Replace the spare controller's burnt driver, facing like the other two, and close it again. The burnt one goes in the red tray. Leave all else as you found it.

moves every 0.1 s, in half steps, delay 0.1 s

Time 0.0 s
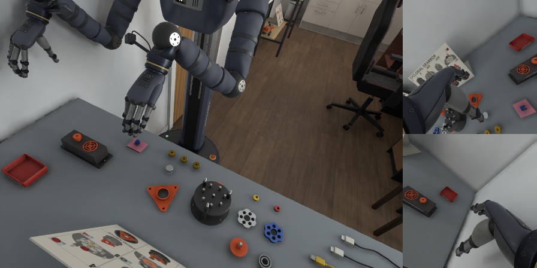C545 R379608421500600500456500410096t515488623i521606624m504606625r487607622l472604602e414612497 L470608371500600500544500590096t515512623i521394624m504394625r487393622l472396602e540606422

hold
R500502500 L500498500
R500508500e500508500 Le497504497
R500518500e500518500 Le494512492
R500524500e500526500 Le491516489
R500530500e500532500 Le487518487
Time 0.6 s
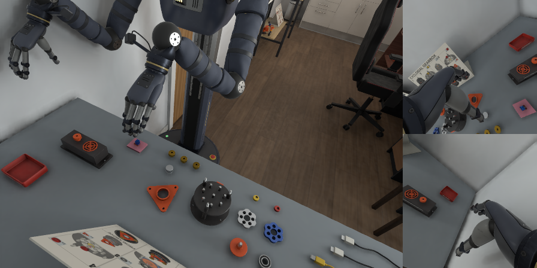C545 R379611421500600500456500410096t515488623i521606624m504606625r487607622l472604602e414615497 L470608371500600500544500590096t515512623i521394624m504394625r487393622l472396602e539608421

R500534500e500536500 L500498500e486520485
R500536500e500538500 Le486520485
R500534500e499536497 Le486520485
R500534500e500536500 Le486518485
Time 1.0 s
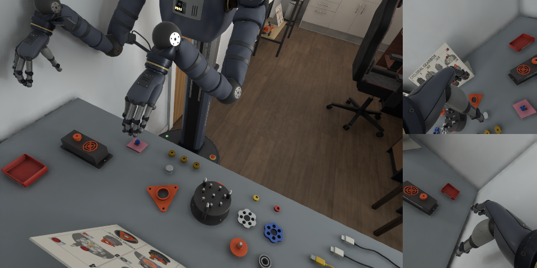C545 R379620421500600500456500410096t515488623i521606624m504606625r487607622l472604602e414623497 L470608371500600500544500590096t515512623i521394624m504394625r487393622l472396602e536613417

R502530501e500532500 L500500500e487516487
R502524501e500524500 L500500500e491512490
R500516500e500518500 Le494510494
R500508500
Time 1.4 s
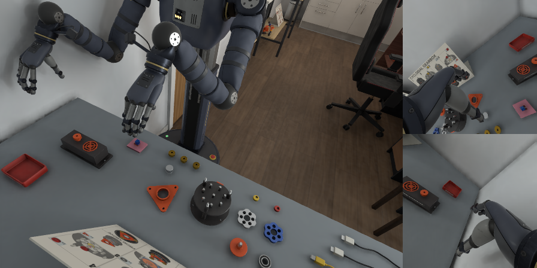C545 R379626421500600500456500410096t515488623i521606624m504606625r487607622l472604602e414629497 L470608371500600500544500590096t515512623i521394624m504394625r487393622l472396602e534616415

hold
hold
hold
hold
Rr500498500
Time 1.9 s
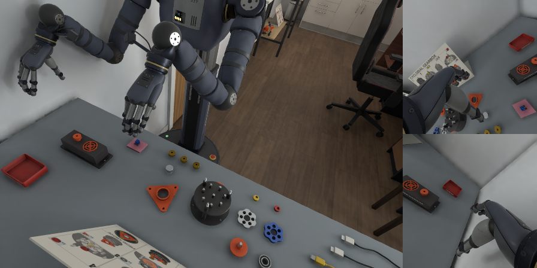C545 R379626421500600500456500410096t515488623i521606624m504606625r487606622l472604602e414629497 L470608371500600500544500590096t515512623i521394624m504394625r487393622l472396602e534616415

Ri501500500m501500500r500475500l501490505
Ri502500500m502500500r501445484l504460505
Rr502440459l507438484
Rr503460446l506447457
Ri501500500r502486464l503474455
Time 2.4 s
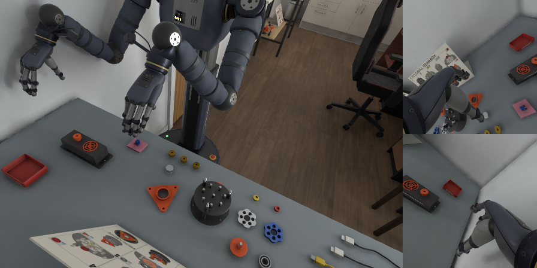C545 R379626421500600500456500410096t515488623i523606624m506606625r489541584l478542589e414629497 L470608371500600500544500590096t515512623i521394624m504394625r487393622l472396602e534616415

Rl500497472
Rr500500498l500500493
R503500497500502500500t500505501i500492501m500495500r500500496l500501496
R513500486500508500500t500512501i500485501m500488500
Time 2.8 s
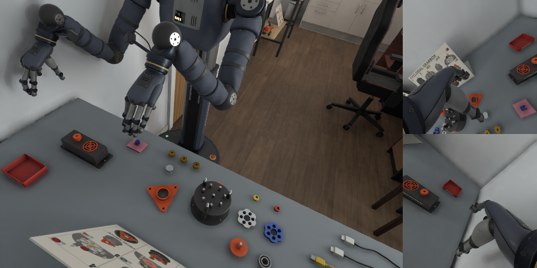C545 R379626421500600500456500410096t515488623i524605624m506606625r490540570l478538562e414629497 L470608371500600500544500590096t515512623i521394624m504394625r487393622l472396602e534616415

R524500472500516500500i500486501m500488500
R537498460500522500500t500513500i500489500m500488500e505494479
R547498449500528500500t500513500i500489500m500488500e491488478
R553500438500534500500t500514500i500489500m500488500e486480468
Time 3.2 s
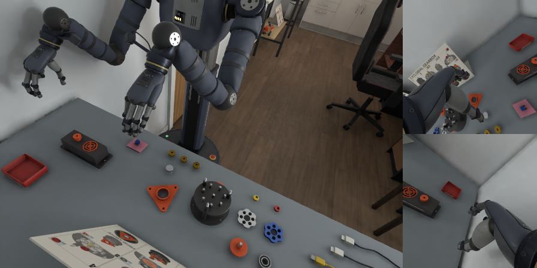C545 R387626412500600500441500419068t515505624i523586626m506590625r490540566l478539560e415628492 L470608371500600500544500590096t515512623i521394624m504394625r487393622l472396602e534616415

R559500432500538500500t500513500i500489500m501488500e488472456
R563500428500540500500t500511500i500495500m501488500e492464444
R563504428500538500500t500503500i500495500m500495500e498460438
R558512435500538500500t500502500i500496500m500495500e514466439
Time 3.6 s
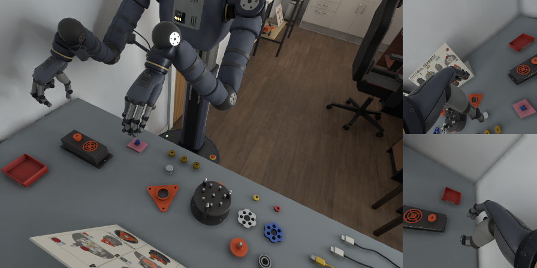C545 R399626399500600500423500437044t515518624i524577626m507576625r490540566l478539560e414620480 L470608371500600500544500590096t515512623i521394624m504394625r487393622l472396602e534616415

R551520443498536499500t500498500i500499500m500499500e537478443
R538530456498530499500t501511498i500494499m500493498r500501498l501500499
R527538471500522500500t500503500i500499500m500499500r500501500l501500500
R515538486500512500500t500511499i500494499m500495499r500500499l501500499
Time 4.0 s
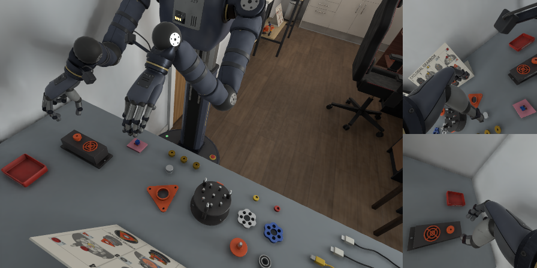C545 R409632388500600500409500458035t516522624i524572625m506572624r490540566l479539559e422617470 L470608370500600500544500590096t515512623i521394624m504394625r487393622l472396602e534616415

R506532496t499497501i500502500m500502501r500500501l500500501
R501518498
hold
hold
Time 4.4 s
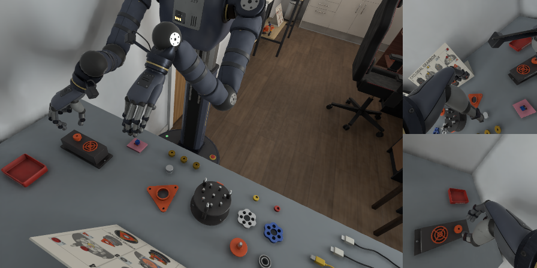C545 R411637386500600500408500461037t515521624i524573625m506573625r490540566l479539560e424618471 L470608371500600500544500590096t515512623i521394624m504394625r487393622l472396602e534616415

hold
R499520502500512500500
R499540502500526500500
R502550501500530500500
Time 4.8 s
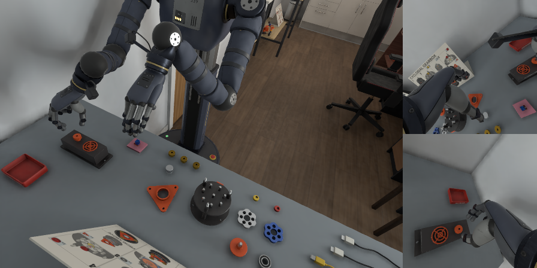C545 R411640387500600500406500467037t515521624i524573625m506573625r490540566l479540560e426619470 L470608371500600500544500590096t515512623i521394624m504394625r487393622l472396602e534616415

R502548501499530502500
R502540501500520500500
R502528501500508500500
R500516500
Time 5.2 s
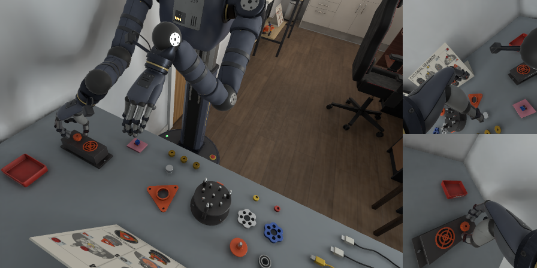C545 R411650387500600500401500484037t515521624i524573625m506573625r490540566l479540560e430620469 L471608370500600500544500590096t515512623i521394624m504394625r487393622l472396602e534616415

hold
hold
hold
Rt500509500i500492500m500492500
Rt500513500i500489500m500488500
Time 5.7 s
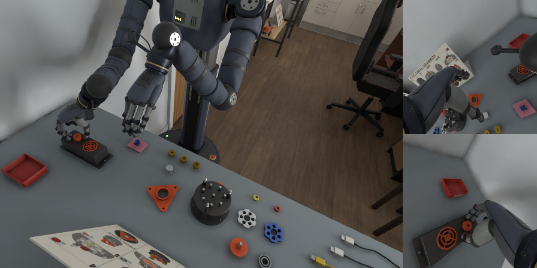C545 R411651386500600500401500485030t515524625i524569625m506569625r490540566l479540560e430620470 L470608371500600500544500590096t515512623i521394624m504394625r487393622l472396602e534616415

Rt500512500i500489500m500488500
Rt501504499i500498500m500498499
Rt502519493i499493497m499494496r500500498l500500498
Rt504535484i497484494m499486492r500500497
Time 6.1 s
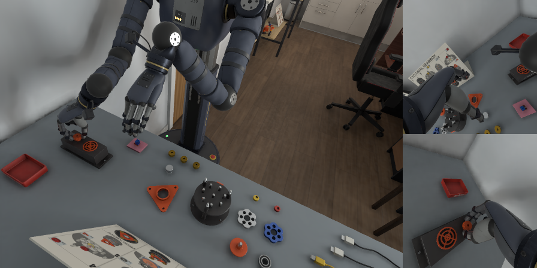C545 R411651387500600500401500485019t515529624i524564625m506563625r490540566l479540560e430620470 L470608371500600500544500590096t515512623i521394624m504394625r487393622l472396602e534616415

Rt506544476i497478491m499481490l501500497
Rt506542477r500500497
R498498499498488499500t506543476i497476490m499480490r500500497l501501498
R498498499498466499500l500500498
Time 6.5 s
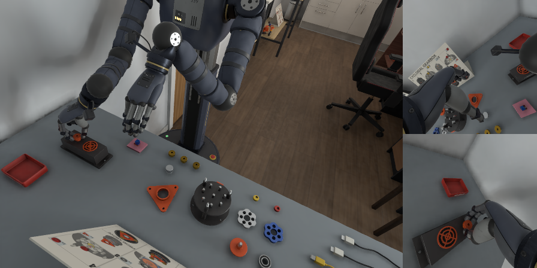C545 R411651387500600500402500481015t515532624i526563625m506562624r490540562l479540556e430620471 L471608371500600500544500590096t515512623i521394624m504394625r487393622l472396602e534616415

R497498497500450500500r500500497l500500498
R496498499500446500500i492480491l500500498e459510534
R496498499500444500500
R497498497499444502500t504540477i492479491r500501497l500501498e448500535
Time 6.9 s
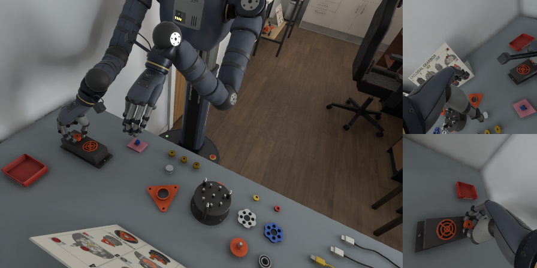C545 R411651387500600501416500445013t518533623i524564625m502560623r491540560l479540554e422623478 L471608371500600500544500590096t515512623i521394624m504394625r487393622l472396602e534616415

R497498497498444499500
R497498497498444499500t500540477i498475489m503483491l500501498
R499498497498444499500t497540478i499474489m503484492r499501498l500501498
R501496496500444500500
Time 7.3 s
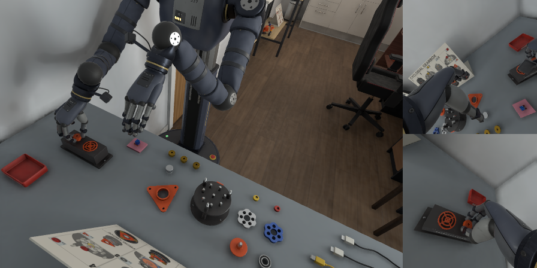C545 R411651387500600500445500416009t525536622i529562624m502557623r490541557l478541552e412623485 L470608371500600500544500590096t515512623i521394624m504394625r487393622l472396602e534616415

R500496494500456500500t491537479r499501499
R502496494498478499500t488535481r500502499
Rt486534481m503489493
Rt485533481
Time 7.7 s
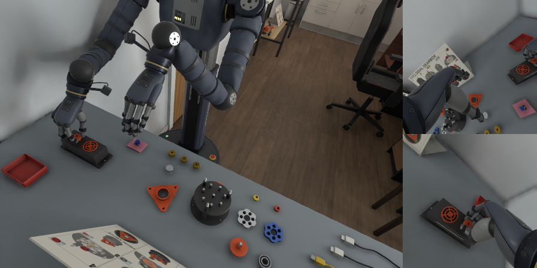C545 R411651387500600500462500407008t527537622i525565625m502555622r490543556l478542551e409622487 L470608371500600500544500590096t515512623i521394624m504394625r487393622l472396602e534616415

Rt484533482m503489494
R503496492t492518493i497487496m502494497
Rt500501500i500499500m499499500
R502496494t500499500i500502500m499501500
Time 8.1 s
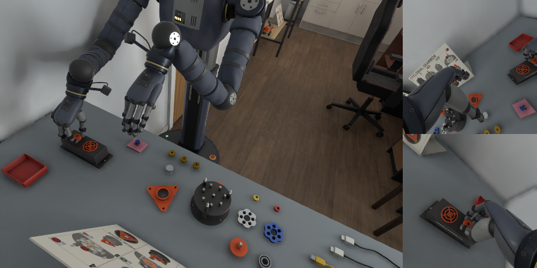C545 R410651387500600500462500407010t529536623i526565625m503555623r490543555l478542551e409622487 L470608371500600500544500590096t515512623i521394624m504394625r487393622l472396602e534616415

Rt499498500i500503500m499503500
Rt498497500i499504500m499505500
R504496495t495494500i499504500m500508501r500498502l500499501
Rt491493501i499501500m502510502r500497504l501497503
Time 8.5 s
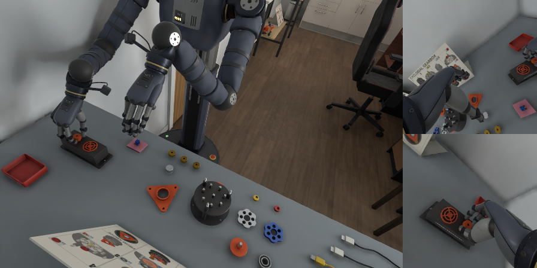C545 R411651386500600500463500407019t527531623i525569625m501560623r490543556l478542551e409621487 L470608371500600500544500590096t515512623i521394624m504394625r487393622l472396602e534616415

Rt488493501i499498500m505510502r500498506l501498505
Rt491497501i499498500m503505501r500499504
Rm503501501l500500502
R499500502r500500502l500500502
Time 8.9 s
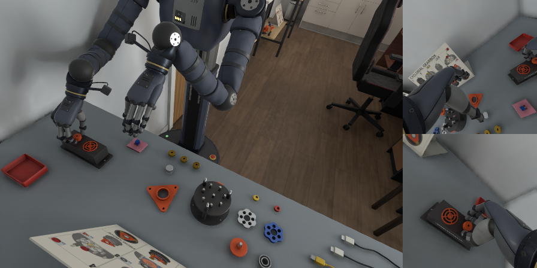C545 R411651386500600500463500407027t516526624i524568625m506568625r490540562l479539556e409621487 L470608371500600500544500590096t515512623i521394624m504394625r487393622l472396602e534616415

hold
Rt499500500r500500502
Rr500500502l500500502
Rr500500502
Rr500500502l500500502e515510499
R500498500r500500502e537522496
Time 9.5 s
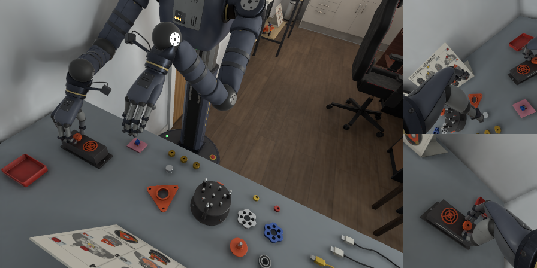C545 R411651386500600500463500407027t515526624i524568625m506568626r490540564l478539559e410622487 L470608371500600500544500590096t515512623i521394624m504394625r487393622l472396602e534616415

Re551526494
Re556524492
Re554520491
hold
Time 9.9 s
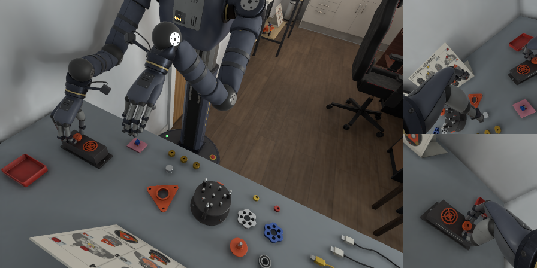C545 R411651386500600500463500407027t515526624i524568625m506568626r490540566l478539559e421627485 L470608371500600500544500590096t515512623i521394624m504394625r487393622l472396602e534616415

hold
hold
R500500500
R500500500
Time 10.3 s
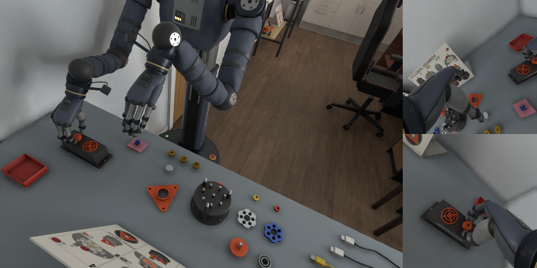C545 R411651386500600500463500407027t515526624i524568625m506568626r490540566l478539559e422628485 L470608371500600500544500590096t515512623i521394624m504394625r487393622l472396602e534616415

Rt500503500i500496500m500495500
Rt500509500i500495500
Ri500495500m500494500
Rt500499500i499494500
Rt501508497i499495498m500495497
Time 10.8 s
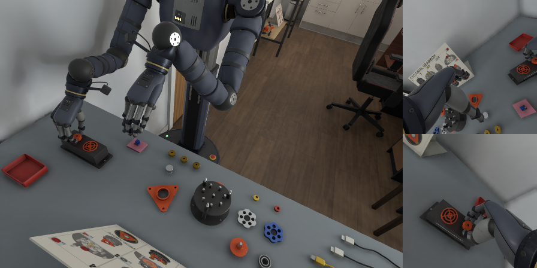C545 R411651386500600500463500407020t515529625i524565626m506564626r490540566l478539559e422628485 L470608371500600500544500590096t515512623i521394624m504394625r487393622l472396602e534616415

Rt503526489i497486495m499486493r500500497l501500498
Rt505542479i497479491m499480489
Rt506545476i496478491m499479489r500500497l501500497
R500498500500498500500i496477490m499479489r500500497
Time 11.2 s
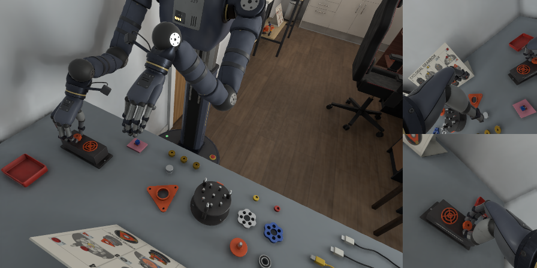C545 R411651386500600500463500407016t515531624i525562625m506562625r490540564l479539558e422628485 L470608371500600500544500590096t515512623i521394624m504394625r487393622l472396602e534616415

R503498497500492500500m499478489r500500497l501500498e487496502
R506500496500482500500r500500497l500500498e466488505
R510500497500470500500r500500497l500500498e455482508
R511500498500460500500t505543477m502481490l500500498
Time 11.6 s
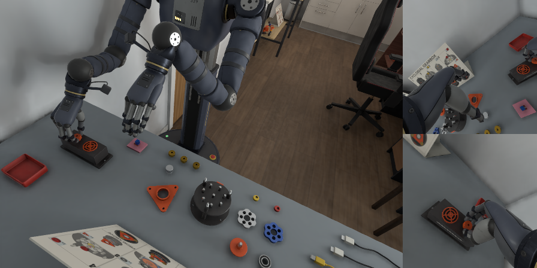C545 R411651386499600500472500404015t516531624i525561625m503560625r490540560l479539555e416625487 L470608371500600500544500590096t515512623i521394624m504394625r487393622l472396602e533616415

R511500499501448498500t505541478i495480491r500501497l500501498
R511500499499444497500t503540479l500501498
R511500499499462497500t501538480l500501498
Rm503483491r499501499
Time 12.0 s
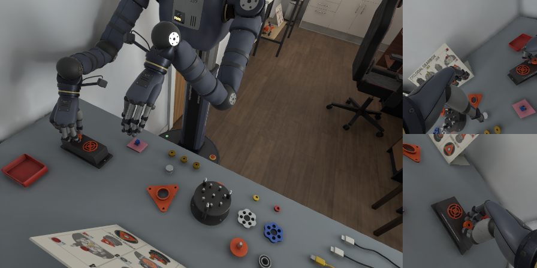C545 R411651387499600500507500400014t519532624i523563625m502559624r491541557l479540552e409622487 L470608371500600500544500590096t515512623i521394624m504394625r487393622l472396602e533616415

Rt498539480i497477491m503483491r499501499l500501499
Rt498539479i497477490
R517500500
R523500501t495539480i497477491m500483491r500501499
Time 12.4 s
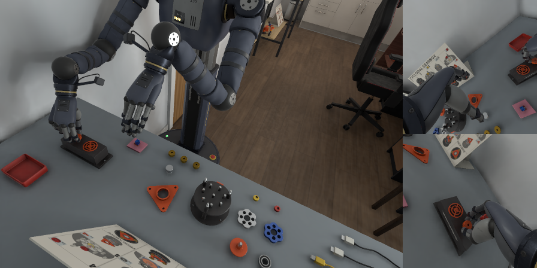C545 R410651386500600500509500400015t521532624i523564625m506560625r490542556l478541551e409622487 L470608371500600500544500590096t515512623i521394624m504394625r487393622l472396602e534616415

R527500501
R532500500t494538480i497478491
R535500502t501538480
Rt503538481i497480492
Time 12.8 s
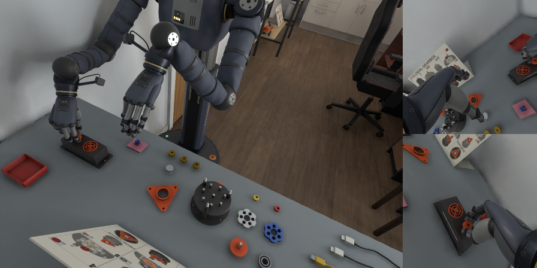C545 R412651386500600499508499400016t514531624i522561625m508564626r490543556l478541551e410622487 L469608371500600500544500590096t515512623i521394624m504394625r487393622l472396602e534616415

Ri499483493m497477488
Rt507536482i500489496m495475488
Rt504522488i499489496m496486494
R492500506t504520490i498490496m496489495 L495500502
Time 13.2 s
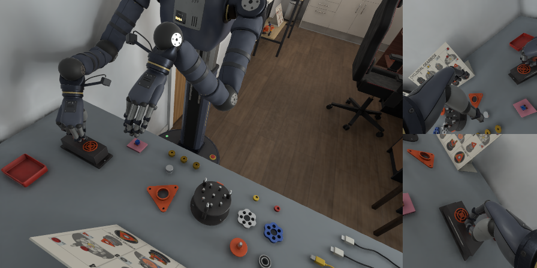C545 R416651386501600500511499401000t515548619i524552622m507554623r490543556l478541551e411623487 L471608370500600500544500590096t515512623i521394624m504394625r487393622l472396602e534616415

R489500507t502509495i498496498m498494497r500499502l500500501 L497500503
R486502504t501491502i499507501m500505500r500498506l500499503
Rt501478505i501514502m500512501l500499505 L497500501
Rt501478506i501514503m500513502l501499504
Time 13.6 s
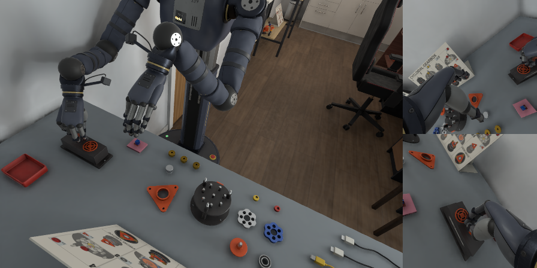C545 R416651386501600500511499401000t515545619i523556623m507558623r490541559l478541553e410623487 L471608371500600500544500590096t515512623i521394624m504394625r487393622l472396602e534616415

Rt500482504i501510502m499511502r500500502
R500500500r500500502l500500502 L502500501
Rt500498500m500501500r500500502
Rm500498500r500500502l500500502
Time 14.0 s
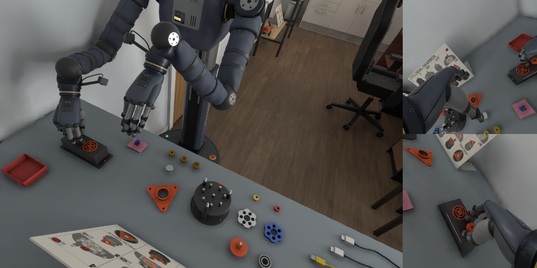C545 R414651387500600500510500400030t515524624i524568625m506571626r490541563l478540557e410623487 L470608371500600500544500590096t515512623i521394624m504394625r487393622l472396602e534616415

R504500499r500500502
R505500498r500500502
Rl500499501
hold
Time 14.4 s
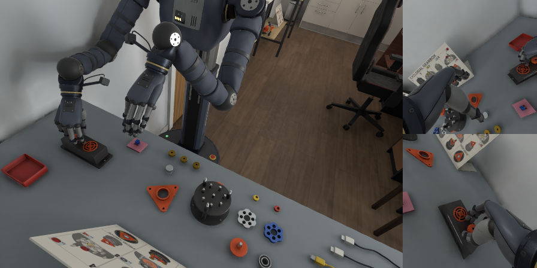C545 R415651386500600500510500400029t515525624i524568625m506569626r490540566l478540558e410623487 L470608371500600500544500590096t515512623i521394624m504394625r487393622l472396602e534616415

Rl501499501
hold
hold
Re516508495
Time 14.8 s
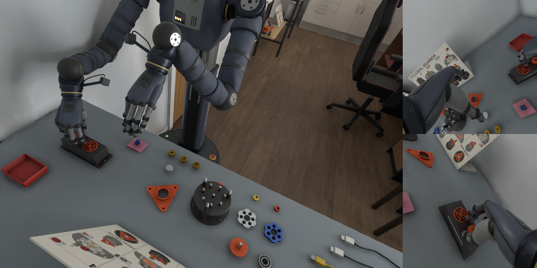C545 R415651386500600500510500401028t515525624i524568625m506569626r490540566l479539559e410623487 L471608371500600500544500590096t515512623i521394624m504394625r487393622l472396602e534616415

Re539518492
Re551522488
Re556518485
Re554514485
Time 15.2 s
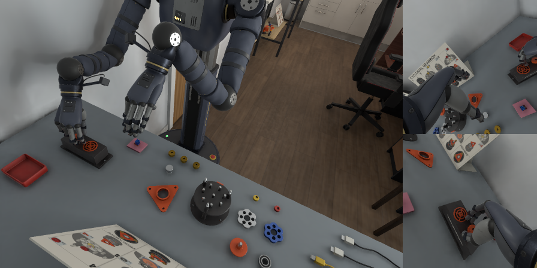C545 R415651386501600500510500401028t515525624i524568625m506569626r490540566l479539559e421627485 L471608371500600500544500590096t515512623i521394624m504394625r487393622l472396602e534616415

Re536508489
hold
hold
R489498501
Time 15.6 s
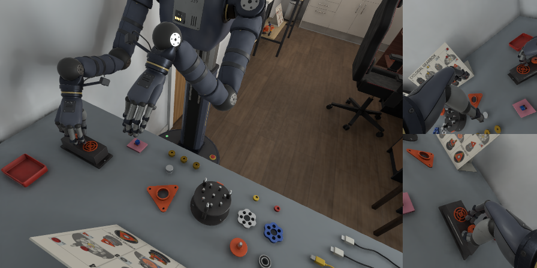C545 R415651386501600500510500401028t515525624i524568625m506569626r490540566l479539559e425628483 L471609371500600500544500590096t515512623i521394624m504394625r487393622l472396602e534616415

R481498500e478492501
R479498499e472492503
R485498501e477494505
R491498501e486496504
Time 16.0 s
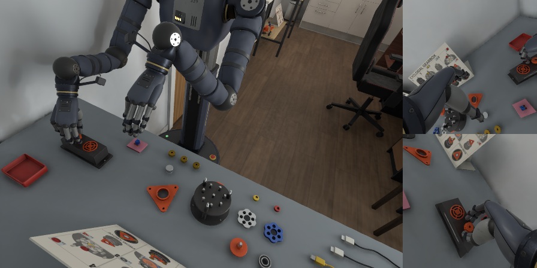C545 R411651386500600500510500400028t515525624i524568625m506569626r490540566l479539559e420626484 L470608371500600500544500590096t515512623i521394624m504394625r487393622l472396602e534616415

L500498500
hold
hold
hold
hold
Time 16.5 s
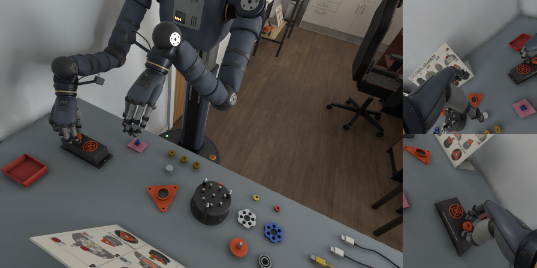C545 R411650386500600500510500401028t515525624i524568625m506569626r490540566l479539559e420626484 L470608371500600500544500590096t515512623i521394624m504394625r487393622l472396602e534616415

R499500502
R496502501
R496502501
hold
hold
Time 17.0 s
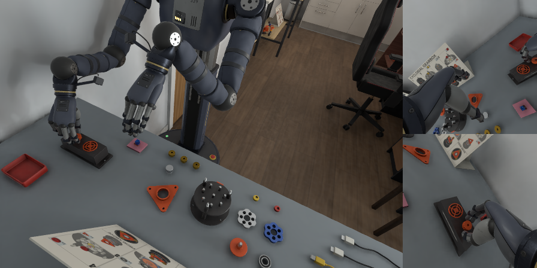C545 R410651386500600500510500401028t515525624i524568625m506569626r490540566l479539559e420626484 L470608371500600500544500590096t515512623i521394624m504394625r487393622l472396602e534616415

R502498501t500508500i500491500m500494500
R506498500t500511500i500489500e490496503
Rt500507500i500494500m500494500
R500500500500506500500t500501499m500498499
R499502504500542500500t502519494i498489496m500491496r500500499l500500499e513512506
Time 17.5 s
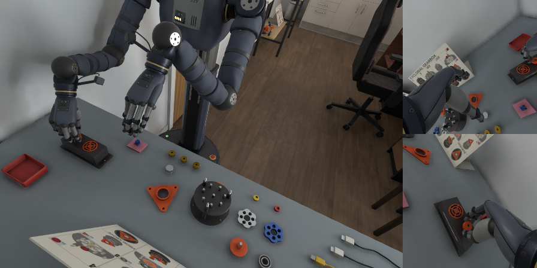C545 R411651386500600500504500400020t515529625i525563626m506564626r490540566l479539559e419626485 L470608371500600500544500590096t515512623i521394624m504394625r487393622l472396602e534616415

R496502505502578501500t504535484i496480492m499483491r500500497l500500497
R495500509502600501500t507546475i495474488m499477488
R496500511499604502500t509544475r500500497
R495498509499554502500t512542476i495474488m500476487r500500497l501501498e517502493
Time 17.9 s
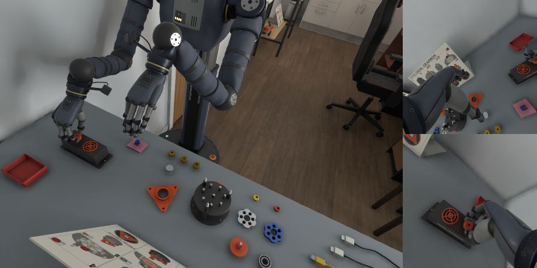C545 R412651387501600499444500417013t508534623i524563626m501563625r490540563l479539557e431630483 L471608370500600500544500590096t515512623i521394624m504394625r487393622l472396602e534616415

R493498508501484503500t514540477i495473487m504477488l501501498e437486517
R493498508502438501500r500500497l501501498e390472530 L494498506
R500498506503418499500t512539478m499478488r500500497l500500498e400468527
R503498503502440501500t508537481i493472488m501481490l500500498 L502500501
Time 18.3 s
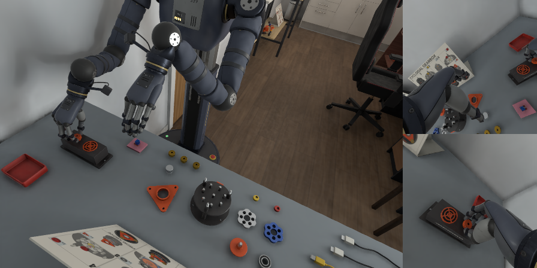C545 R410651387500600500474500404013t517535623i527566626m505561625r490540560l479540554e414625488 L470608371500600500544500590096t515512623i521394624m504394625r487393622l472396602e533616415

R508498501500474500500t504534482i492470487m500483491r500501497l500500498
Rm498485492l500501498
Rt501534482
Rt501529487i495473490m502487494r500501499 L504498501
